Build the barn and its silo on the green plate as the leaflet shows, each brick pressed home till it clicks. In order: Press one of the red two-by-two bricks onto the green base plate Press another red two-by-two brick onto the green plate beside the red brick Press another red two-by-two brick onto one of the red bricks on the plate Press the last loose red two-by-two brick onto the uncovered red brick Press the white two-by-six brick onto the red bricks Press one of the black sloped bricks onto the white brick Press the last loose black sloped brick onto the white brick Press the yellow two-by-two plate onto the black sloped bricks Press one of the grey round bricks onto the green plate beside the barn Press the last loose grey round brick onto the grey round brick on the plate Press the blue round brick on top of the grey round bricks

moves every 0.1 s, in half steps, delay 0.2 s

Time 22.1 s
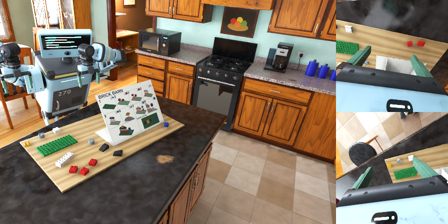C528 R307641549500600500570500571110e236609570 L387647599500600500570500571110e422617663

hold
L506496501500492500500e497490506
L516488500498482498500e494474518
L524482498496472496500e494470522
L530478499494466495500
L534480499494464495500
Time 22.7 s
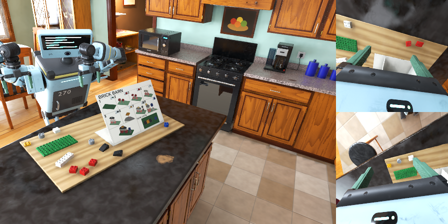C528 R307641549500600500570500571110e236609570 L389645599501600499563500577110e422615665

L534482497494464495500
L532482497494462495500
L534480499494462495500
L534482499494464495500
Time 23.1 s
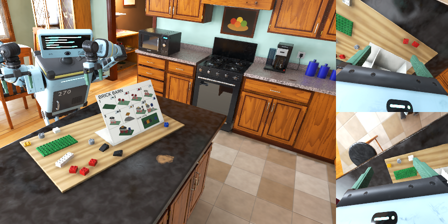C528 R307641549500600500570500571110e236609570 L396641599505600496540502592110e422611668

L534482499492464497500
L534484499492464497500
L536484497492464497500
L537484495492464497500e495486512
